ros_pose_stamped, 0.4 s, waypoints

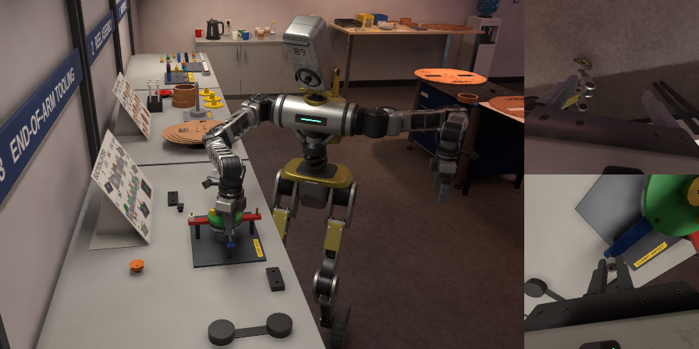R 582 -111 125, 0 -1 -100, -100 -3 0, 16. L 199 470 187, 0 0 -100, 99 15 0, 110. Base. Camera 1658 371 877, -85 -30 -43, -35 94 2
right_pose: {position: {x: 0.5818, y: -0.1112, z: 0.1255}, orientation: {x: 0.719, y: -0.695, z: 0.003, w: 0.003}}
right_gripper: {position: 0.0158}
left_pose: {position: {x: 0.1989, y: 0.4696, z: 0.1869}, orientation: {x: 0.654, y: 0.757, z: 0.001, w: 0.001}}
left_gripper: {position: 0.1100}
base: {forward: 0.0000, left: 0.0000, turn_left: 0.000}

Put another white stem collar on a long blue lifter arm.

right_pose: {position: {x: 0.5818, y: -0.1117, z: 0.1156}, orientation: {x: 0.719, y: -0.695, z: -0.001, w: -0.001}}
right_gripper: {position: 0.0002}
left_pose: {position: {x: 0.2000, y: 0.4694, z: 0.1866}, orientation: {x: 0.652, y: 0.758, z: 0.001, w: 0.002}}
base: {forward: -0.0007, left: -0.0001, turn_left: 0.000}
